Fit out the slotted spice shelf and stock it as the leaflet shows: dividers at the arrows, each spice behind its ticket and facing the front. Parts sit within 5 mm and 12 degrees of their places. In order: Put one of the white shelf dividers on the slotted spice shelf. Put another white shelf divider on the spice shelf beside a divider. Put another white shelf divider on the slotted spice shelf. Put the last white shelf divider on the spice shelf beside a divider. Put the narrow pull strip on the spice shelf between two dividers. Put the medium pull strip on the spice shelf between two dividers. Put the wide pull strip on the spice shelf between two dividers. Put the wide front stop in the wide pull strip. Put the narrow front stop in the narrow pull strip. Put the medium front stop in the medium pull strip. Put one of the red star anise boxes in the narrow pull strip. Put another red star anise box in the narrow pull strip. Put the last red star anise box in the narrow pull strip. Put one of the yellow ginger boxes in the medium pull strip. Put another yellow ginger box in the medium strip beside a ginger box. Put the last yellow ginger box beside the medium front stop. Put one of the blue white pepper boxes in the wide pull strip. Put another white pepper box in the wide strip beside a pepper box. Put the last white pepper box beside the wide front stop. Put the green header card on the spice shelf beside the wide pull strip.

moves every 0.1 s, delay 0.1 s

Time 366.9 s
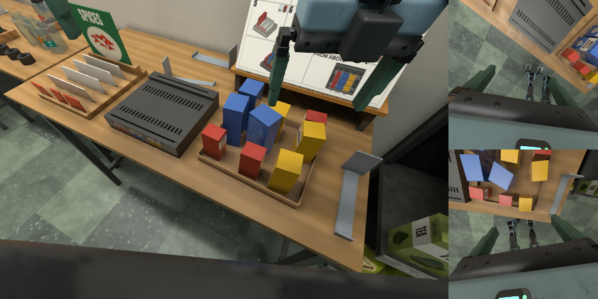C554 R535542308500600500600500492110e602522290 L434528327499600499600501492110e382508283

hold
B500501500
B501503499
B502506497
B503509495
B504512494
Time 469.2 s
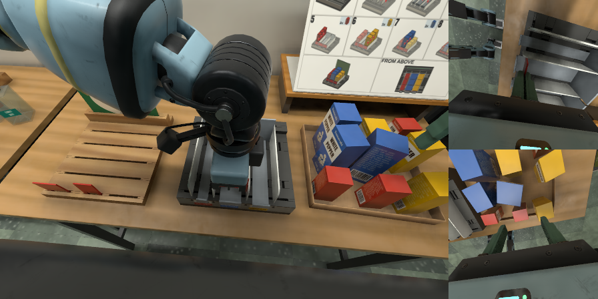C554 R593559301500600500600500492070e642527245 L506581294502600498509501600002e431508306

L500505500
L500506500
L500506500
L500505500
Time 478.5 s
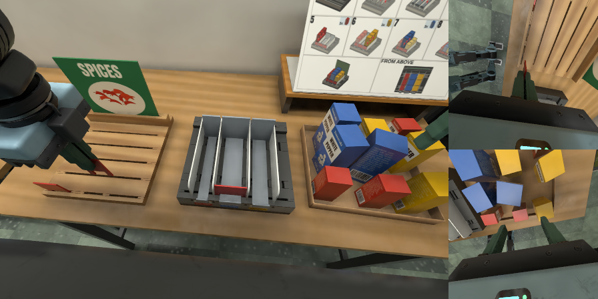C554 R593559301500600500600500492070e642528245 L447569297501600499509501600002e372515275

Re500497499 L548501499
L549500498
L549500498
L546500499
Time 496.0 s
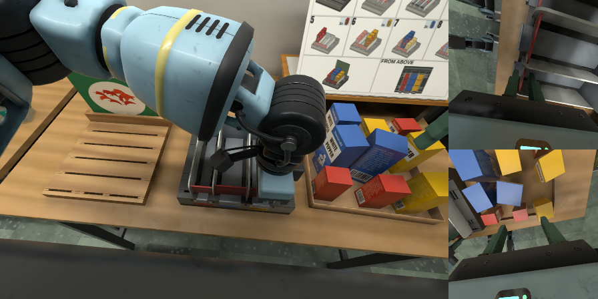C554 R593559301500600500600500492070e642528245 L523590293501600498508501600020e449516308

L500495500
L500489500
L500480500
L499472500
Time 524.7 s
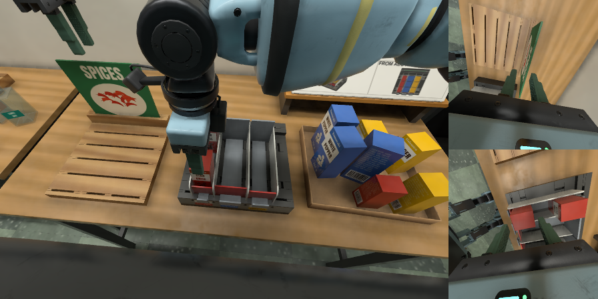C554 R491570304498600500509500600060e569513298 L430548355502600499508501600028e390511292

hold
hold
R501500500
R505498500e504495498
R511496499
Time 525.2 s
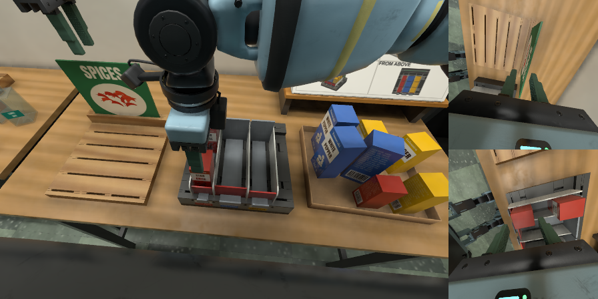C554 R491569304498600500509500600060e569513297 L430548355502600499508501600028e390511292

R520494498
R528492498500500500503
R537494498
R544497497500500499494e542498489
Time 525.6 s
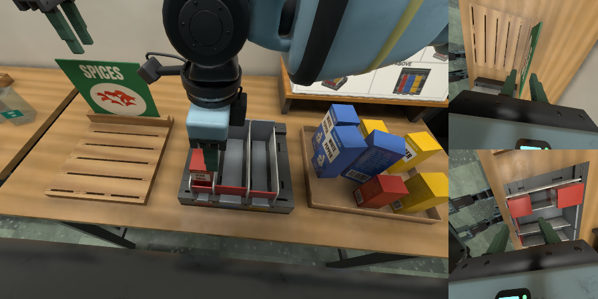C554 R500566303498600500509500600063e578510295 L430547355502600499508501600028e391511292

R548499496
R549499495500500500495
R549499495
R550500495e544504477
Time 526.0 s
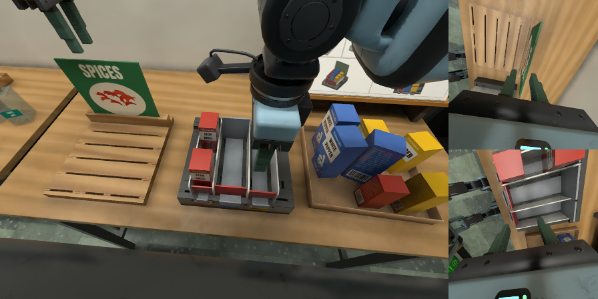C554 R520565301498600500509500600056e597511289 L430546355502600499508501600028e391511292

R549500495499500499500
R549500496499500499496
R550501496
R550499496e537508465
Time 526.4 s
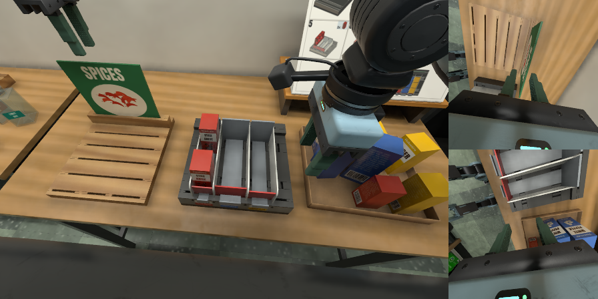C554 R542566300499600500509500600052e617515278 L430548356502600499508501600028e390512292

R549499495
R549499496500500499497
R549501496
R548502496
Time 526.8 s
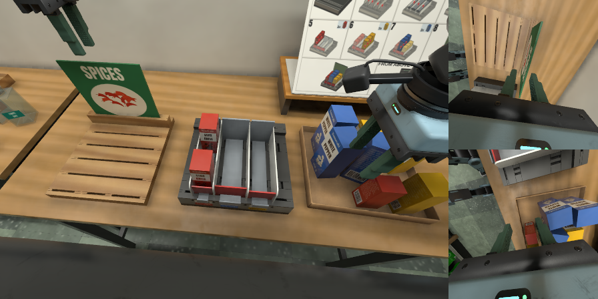C554 R564566298499600500509500600049e633520262 L430548355502600499508501600028e390512292

R546505496
R540510496
R524519498e509509479
R508527500500500499503
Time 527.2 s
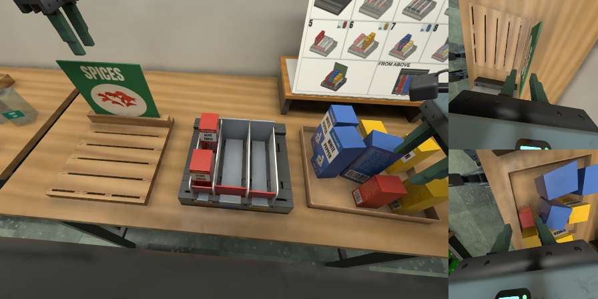C554 R584569296499600500509500600049e642526246 L430548355502600499508501600028e390512292

R501528500
R500526500500500500496
R500521500
R500514500
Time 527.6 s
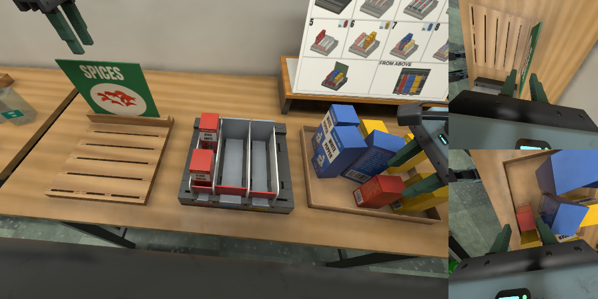C554 R586580295500600499509501600049e643530243 L430547355502600499508501600028e391511292

R500507500
hold
hold
hold
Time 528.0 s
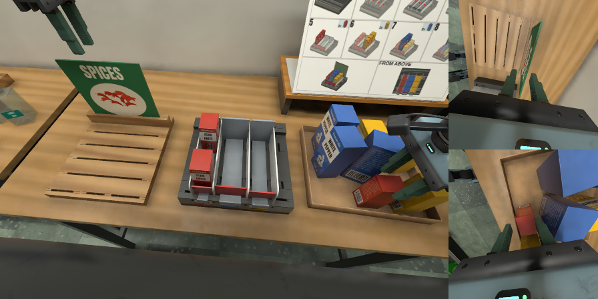C554 R586584295500600500509500600048e643531243 L430547355502600499508501600028e390511292

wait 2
R499502503
R499504505
R500509504
R500512502
R500512500
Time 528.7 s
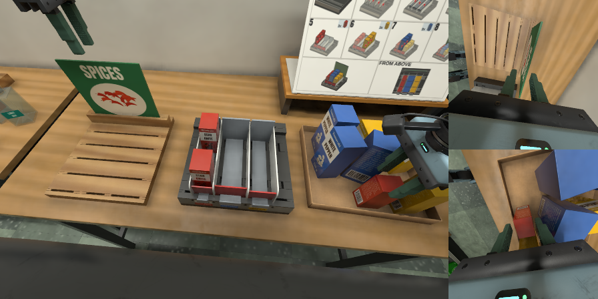C554 R586586297500600499509501600048e643531244 L430547355502600499508501600028e391511292

R500510500
R500506500
R500502500
hold
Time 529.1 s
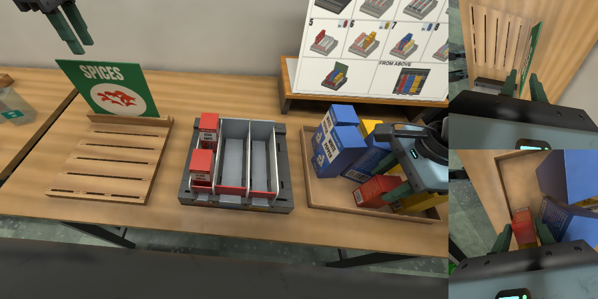C554 R586590297500600500509500600048e643533245 L430547355502600499508501600028e390511292

R500500500500500500485
hold
hold
hold
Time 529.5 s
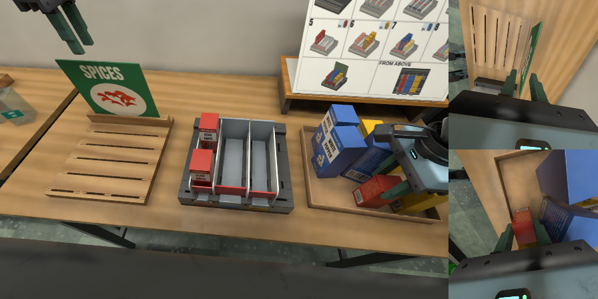C554 R586590297500600500509500600039e643533245 L430547355502600499508501600028e390511292

hold
hold
R500494500
R500487500
R500480500e500491499
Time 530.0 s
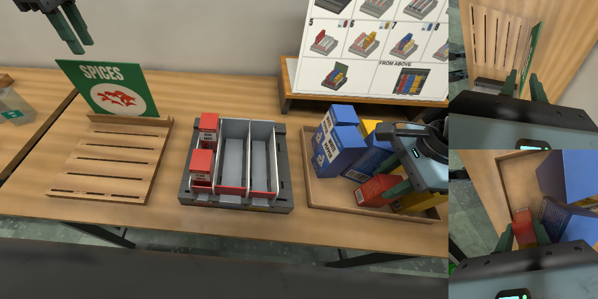C554 R586588297500600500509500600039e643533244 L430547355502600499508501600028e390511292

R500472500
R500463500
R500458499
R500453500
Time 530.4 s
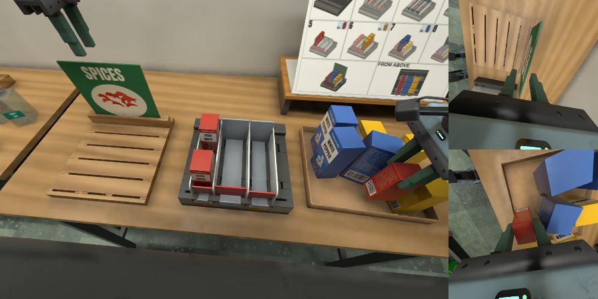C554 R586575297500600500509500600039e642529245 L430548356502600499508501600028e390512292

R499451501e495481505
R498451501
R494454501500503499500
R482469504500509499500
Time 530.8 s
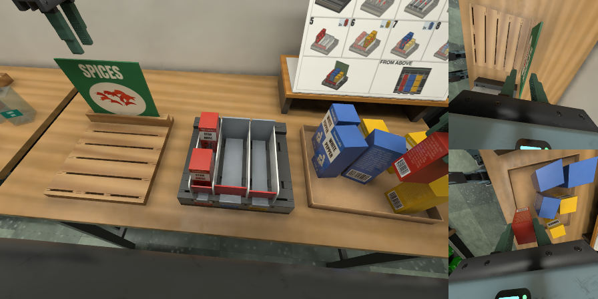C554 R585552297500600500509500600039e641520246 L430547355501600499508501600028e391511292

R470487508500514500500
R465496510500517500500
R464499509500518500500e481484524
R464500509500518501500
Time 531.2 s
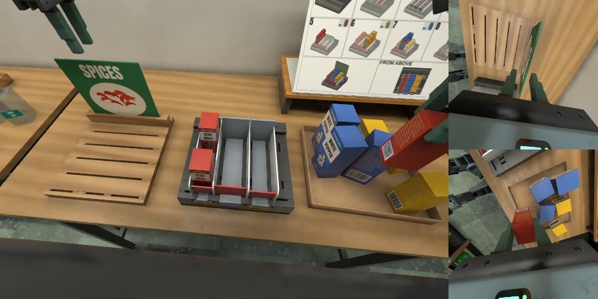C554 R573546300501600500531500595039e634513256 L430547355501600499508501600028e391511292

R463499509501518501500
R463500509501517500500
R464500509500517500500
R464500510500518501500e474485521
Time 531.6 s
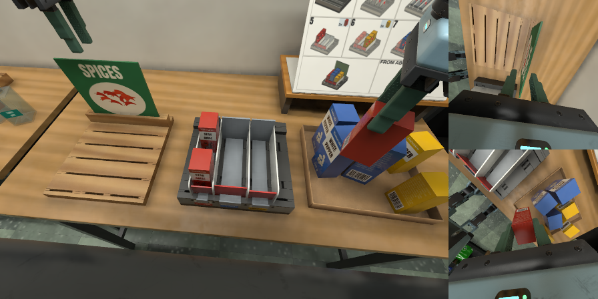C554 R556546304501600500555500583039e624507267 L430546355501600499508501600028e391511292

R464500509500518500500
R463501509500517500500
R463502509500517501500
R463500509501518501500
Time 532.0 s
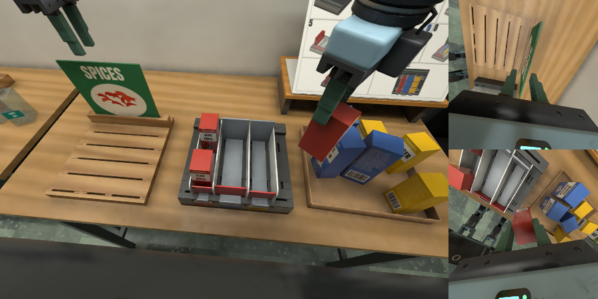C554 R540548309500600500576500565039e612502277 L430548355501600499508501600028e390512292

R464500509501518500500e468488513
R464500509500517500500
R464499509500517500500
R464500509501517500500
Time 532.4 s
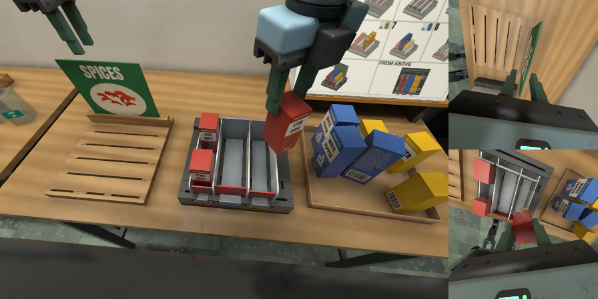C554 R524547313500600500591500542039e597498283 L430547355501600499508501600028e391511292

R464500510501518500500e465492508
R464500510500518501500
R464499509500517501500
R466500508500516500500
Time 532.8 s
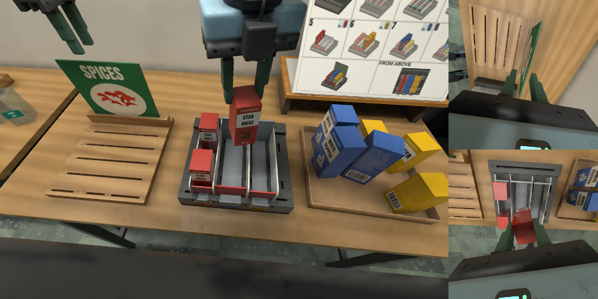C554 R508547318500600500599500516039e581495288 L430547355502600499508501600028e391511292

R468501508501516500500e466497502
R473506506501513500500
R480511505500509500500
R489513503500505501500
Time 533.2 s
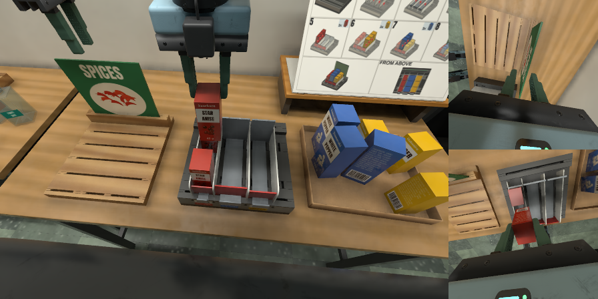C554 R495548320501600500600499495039e567494289 L430547355502600499508501600028e391511292

R497512501
R500507500
hold
hold
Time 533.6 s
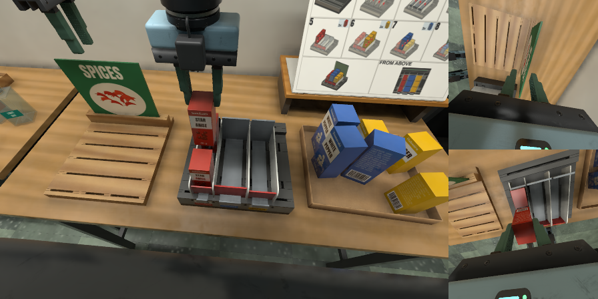C554 R493553321500600500600500492039e564497291 L430547355502600499508501600028e391511292

hold
R500499498
R499500497
hold
R500501499
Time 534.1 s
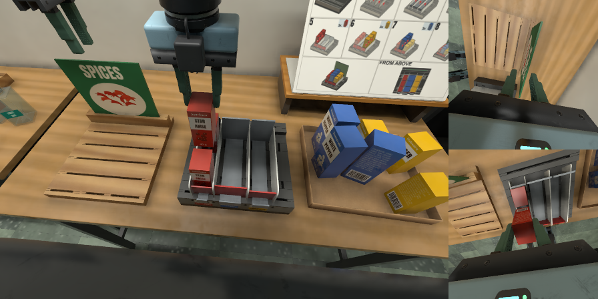C554 R493553320500600500600500492039e564496291 L430547355502600499508501600028e390511292

R500503499
R500505500
R500506500
R500506500
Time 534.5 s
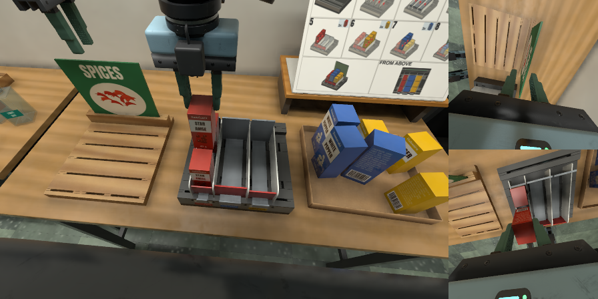C554 R493554320500600500600500492039e565497291 L430547355502600499508501600028e390511292

R500505500
R500505500
R500505500e499498500
R500505500
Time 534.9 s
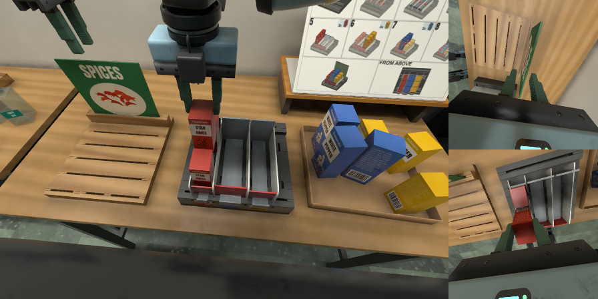C554 R493557320500600500600500492039e565498292 L430547355502600499508501600028e391511292

R500505500
R500507500
R500506500
R500505500
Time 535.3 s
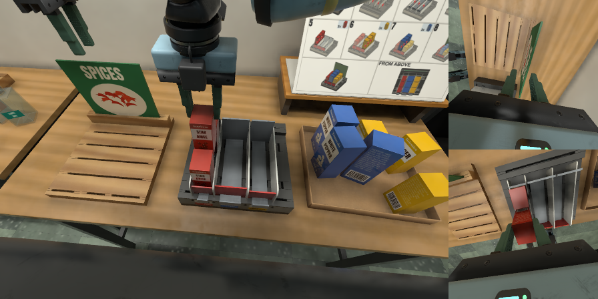C554 R493560320500600500600500492039e565499292 L430548355502600499508501600028e390512292

R500505500
R500505500
R500506500
R500506500
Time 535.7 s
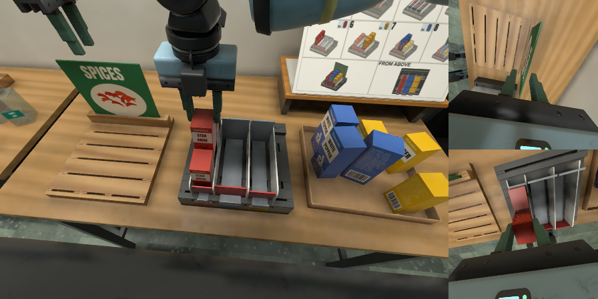C554 R493562320500600500600500492039e565500293 L430548355502600499508501600028e390512292

R500505500
R500505500
R500506500
R501506500
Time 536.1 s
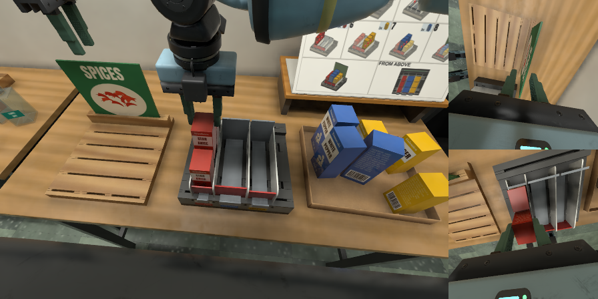C554 R493565320500600500600500492039e565501293 L430548355502600499508501600028e390512292

R501505500
R500505500
R500505500
R500505500
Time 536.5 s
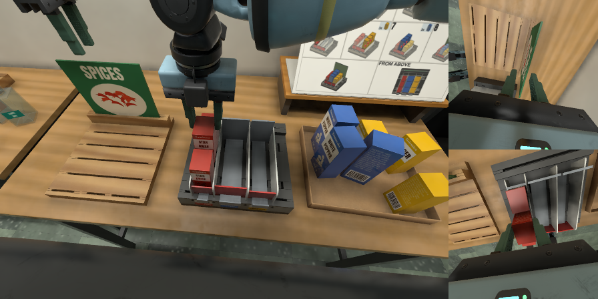C554 R493568320500600500600500492039e565503294 L430548355502600499508501600028e390511292

R500505500
R500505500
R500505500
R500506500
